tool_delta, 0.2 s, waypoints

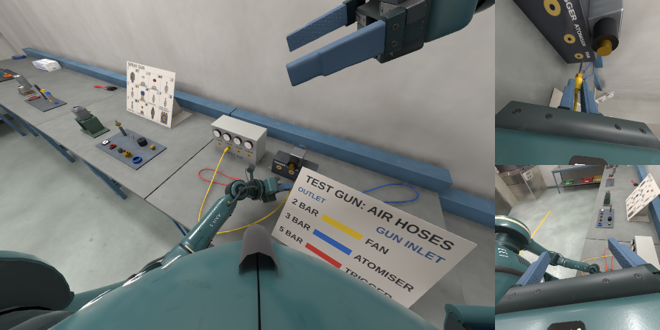R 61 52 233, -88 45 15, 15 -3 99, 110. L 153 501 356, 90 32 30, 41 -87 -28, 13. Base. Head 3 47. Camera 572, 0 73 68, 100 0 0

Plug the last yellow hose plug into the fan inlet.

R500500500500500500500 L493501524500505494487 B500500500 E500500
